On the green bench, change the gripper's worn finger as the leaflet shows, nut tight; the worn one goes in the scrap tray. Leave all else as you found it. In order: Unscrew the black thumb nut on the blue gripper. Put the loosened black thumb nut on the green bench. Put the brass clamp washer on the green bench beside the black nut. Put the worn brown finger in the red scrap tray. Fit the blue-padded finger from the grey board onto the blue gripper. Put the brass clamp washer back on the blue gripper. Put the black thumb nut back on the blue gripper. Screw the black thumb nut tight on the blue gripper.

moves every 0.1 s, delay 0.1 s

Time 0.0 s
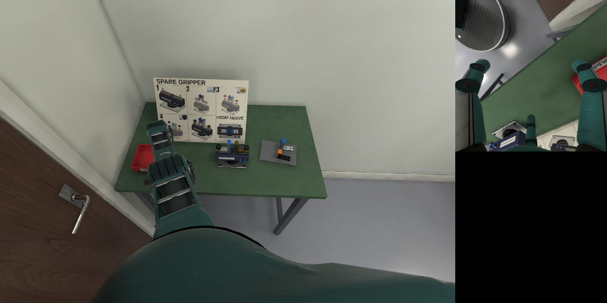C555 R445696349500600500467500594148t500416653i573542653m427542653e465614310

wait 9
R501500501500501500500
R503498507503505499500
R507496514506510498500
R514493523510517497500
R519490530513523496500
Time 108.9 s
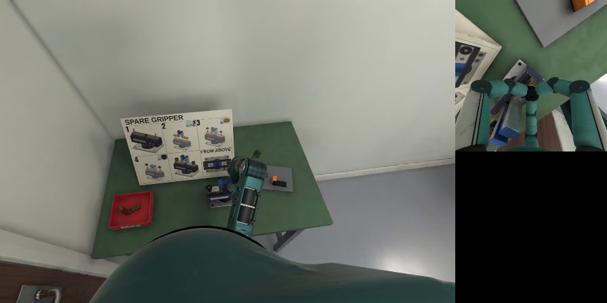C555 R510692341499600499528500404016t500485634i515508635m486508635e499649263

R500497498501510499500
hold
hold
R500497499500500500500t500514490i477487480m523487480
Rt500505497i490495495m509495495
Rt500499500i499500500m501500500
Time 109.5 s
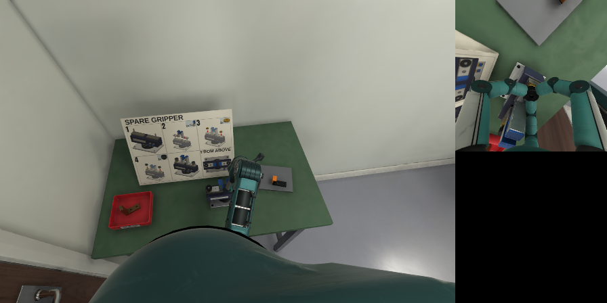C555 R510692341500600500514500401016t500484634i515508635m486508635e498650261

Rt500499499i500500499m500500499
Rt500499499i500500499m500500499
R500500499t500499499i501500499m499500499
Rt500497499i502501498m498501498
Rt500497499
hold
Rt500499501i501501501m499501501
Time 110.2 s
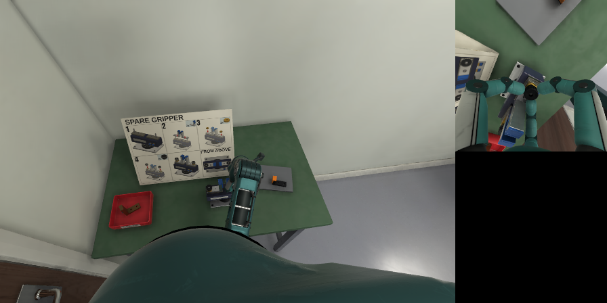C555 R510691342500600500514500401025t500479634i518510635m482510635e498650262

R500500500500497500500t500499502
R500500500500481500500m499501502
R500500500499463500500i501501501
R500500500499456500500
R500500501500455500500
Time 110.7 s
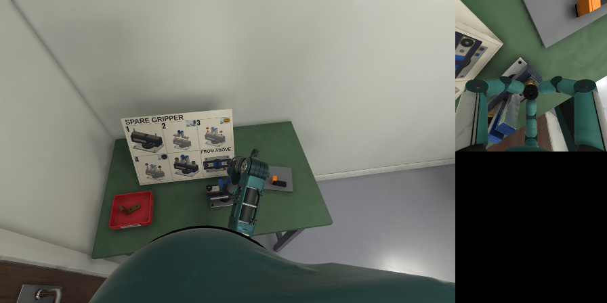C555 R510691342501600500549499413028t500478636i519511636m481511636e499649264

R501500501500454501500
R501500501500457501500t500499501
R500499500500474501500
R500499500500491500500
hold
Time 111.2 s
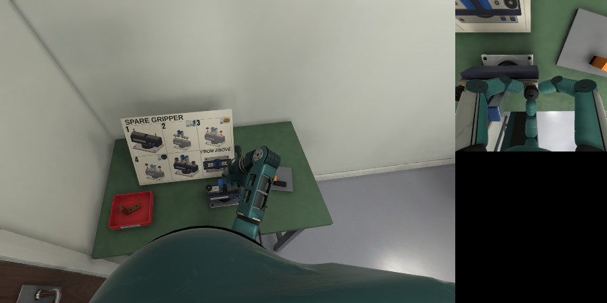C555 R510691341500600500593500462029t500477637i520511636m481511637e504646273

hold
hold
hold
Rt500506500i495497500m505497500
Rt500512500i491495500m510495500
Rt500503498i496498498m504498498
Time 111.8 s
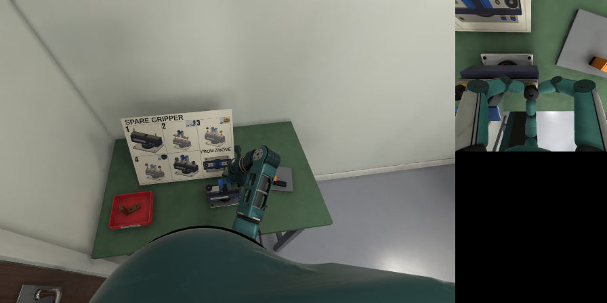C555 R510691342500600500593500463023t500480637i518510636m483510637e504646274

Rt500510492i487492489m514492488
Rt500518483i476486476m524486475
Rt500523481i472484470m528484470
Ri473484472m526485472
Rt500521483i473485473m526485474
R500498501500506500500
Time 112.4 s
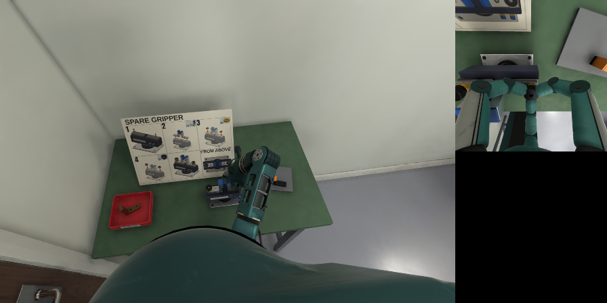C555 R510692341500600500593500462016t500483635i515508634m487508634e504646273

R500498501500517500500
R500498500500525500500
R500498500500528500500
R501498500500528500500
R501498500500527499500
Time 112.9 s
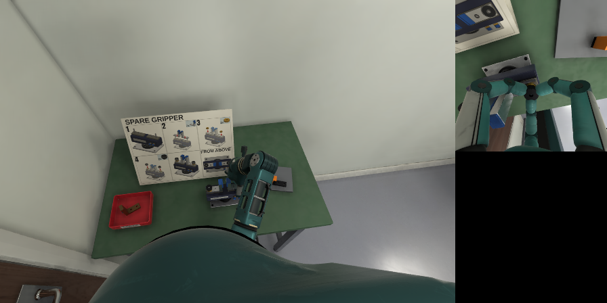C555 R510692341500600500575500434016t500483635i515509634m487507634e502648269

R501498500500527499500
R501498500501528500500
R501498500501528500500
R501498500500528499500
R501498501500522499500
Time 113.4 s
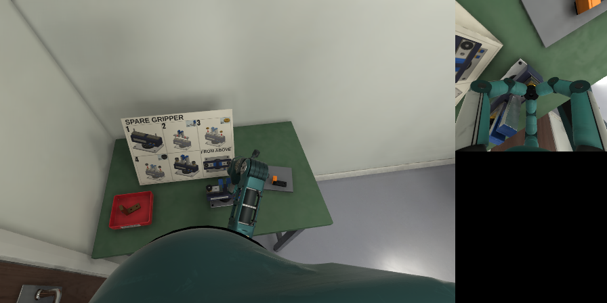C555 R510692341499600500533500406016t500483635i515509634m487507634e499649262

R501498500500511500500
R501498500
hold
hold
Rt500512492i485491489m515491489
Rt500500499i499499500m501499500
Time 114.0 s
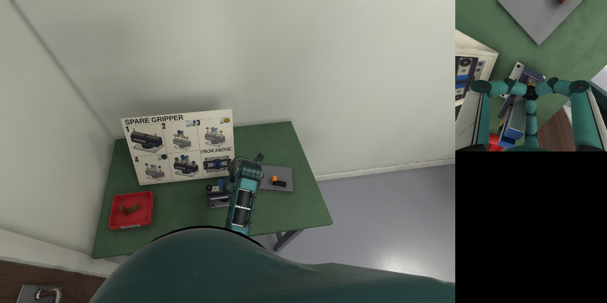C555 R510692341500600500514500401016t500483635i514508634m486508634e498650261

Rt500499500i499500500m501500500
Rt500499499i501500499m500500499
Rt500499499i501501499m500500499
Rt500498499i502501499m500500498
Rt500497499i503502499m499501498
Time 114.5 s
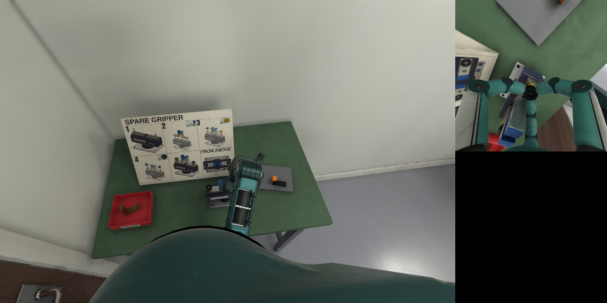C555 R510691342500600500514500401022t500480635i516509635m484509636e498650262

Rt500498500
Ri501500500
hold
R500500500500490500500
R500500499500471500500m500500501
R500501499499458500500i500500501m499501501
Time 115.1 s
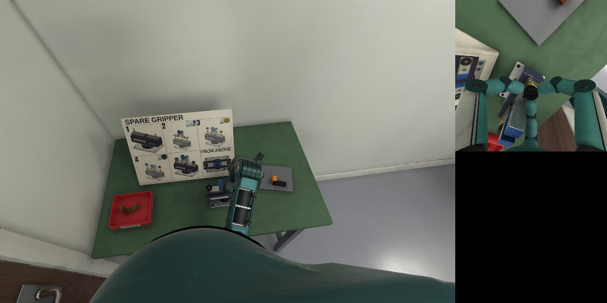C555 R510691342500600500520500402026t500478635i518510634m483510634e498650262

R500500501500455500500t500500501i501501502m498501502
R500500501500455501500
R501500501500454500500
R501499501500465500500
R500499500500484501500
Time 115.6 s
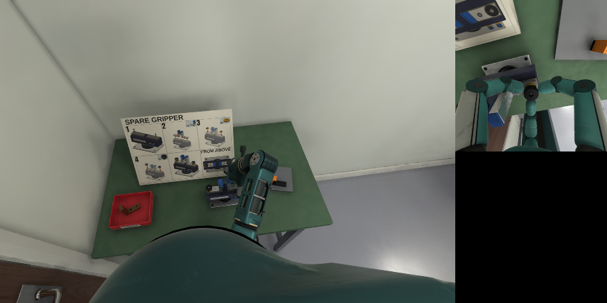C555 R510692342501600500586500449028t500478636i519511636m481511636e503647271

R500500500499496501500
hold
Ri501501500
Rt500506500i495497500m505497500
R500500499t500511500i491495500m509495500
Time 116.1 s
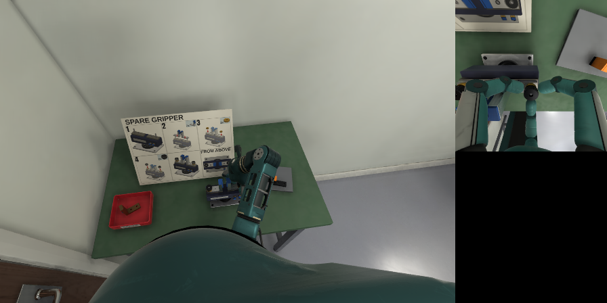C555 R510691342500600500593500463028t500478636i519511636m481511636e504646274

Rt500506497i492495495m508496495
R500500499500500499500t500512490i483490485m517490485
Rt500520481i474485471m526485471
Rt500519484i475485474m525485474
Rt500520484i473485472m527485472
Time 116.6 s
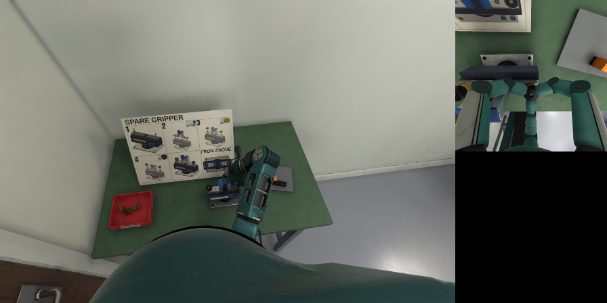C555 R510692341500600500593500462017t500484634i515508635m485508635e504646273

Rt500519485i473485473m527485473
R501497499501506500500m526485474
R501497499500517500500
R501497499500525500500
R501497499501528500500
